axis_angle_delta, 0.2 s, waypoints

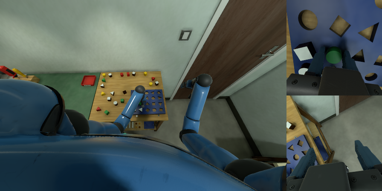R 586 -215 1030, 43 0 -90, 0 -100 0, 94. L 459 137 819, -1 0 -100, 28 -96 0, 43. Base. Camera 95 17 1636, 48 13 -87, 25 -97 0

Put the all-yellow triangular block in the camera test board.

right position: 0.0 0.0 0.0
left position: 0.0 0.0 0.1; rotation: 0.01 -0.75 -0.66 0.6; gripper: 4.0
base: 0.0 0.0 0.0
